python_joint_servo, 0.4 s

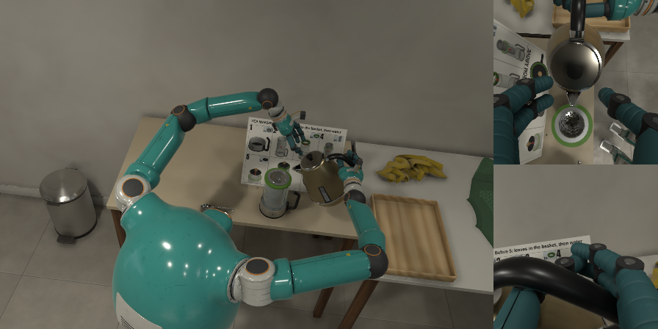R joints 86 67 -87 87 -63 -14 -103, 706 -190 325, 85 53 -6, 52 -85 -11, 0, tips 0 4 141, 12 3 144, -12 7 144. L joints 103 38 -60 73 -83 73 -91, 576 -44 383, 29 -51 -81, -86 -51 0, 50, tips 0 34 145, 12 -32 147, -12 -33 147. Torso joints 487. Base. Camera -516 -492 1469, 59 36 -72, 58 -81 7
right.servo_j([1.493, 1.172, -1.517, 1.519, -1.103, -0.239, -1.791])
right.gripper.move(0.000)
right.move_thumb(0.000, 0.004, 0.141)
right.move_index(0.012, 0.003, 0.144)
right.move_middle(-0.012, 0.007, 0.144)
left.servo_j([1.798, 0.672, -1.040, 1.270, -1.446, 1.270, -1.587])
left.gripper.move(0.050)
left.move_thumb(0.000, 0.034, 0.145)
left.move_index(0.012, -0.032, 0.147)
left.move_middle(-0.012, -0.033, 0.147)
torso.move(0.487)
base.move(0.000, 0.000, 0.000)

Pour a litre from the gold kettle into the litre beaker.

right.servo_j([1.510, 1.178, -1.522, 1.521, -1.067, -0.212, -1.777])
right.move_thumb(0.000, 0.022, 0.128)
right.move_index(0.012, -0.014, 0.135)
right.move_middle(-0.012, -0.010, 0.136)
left.servo_j([1.793, 0.674, -1.041, 1.276, -1.446, 1.267, -1.583])
left.move_thumb(0.000, 0.034, 0.146)
left.move_index(0.012, -0.033, 0.147)
torso.move(0.488)
